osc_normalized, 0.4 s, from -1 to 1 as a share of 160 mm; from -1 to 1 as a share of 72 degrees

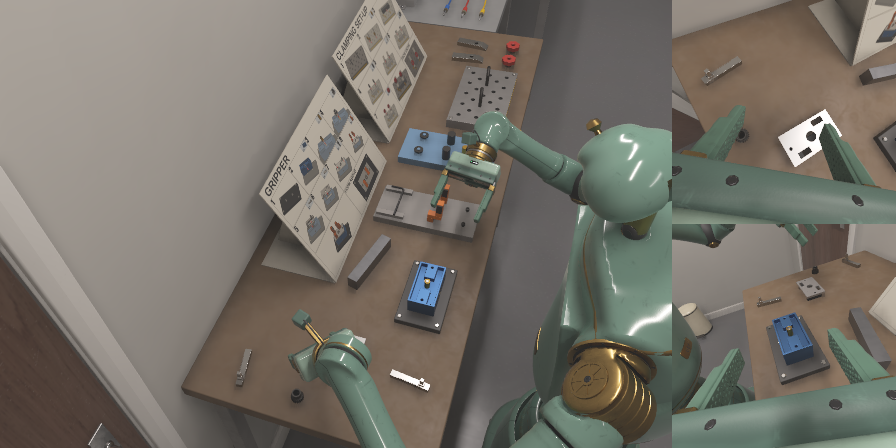R 375 -204 165, 17 91 -38, 98 -18 1, 90. L 558 201 145, 48 -43 -76, -66 -75 0, 80. Base. Camera 244 732 1219, 27 -59 -76, -94 -33 -7

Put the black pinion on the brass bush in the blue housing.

[0.000, 0.000, 0.000, 0.000, 0.000, 0.000, -0.64, 0.141, 0.245, -0.332, -0.003, -0.005, 0.133, -0.45, 0.000, 0.000, 0.000]
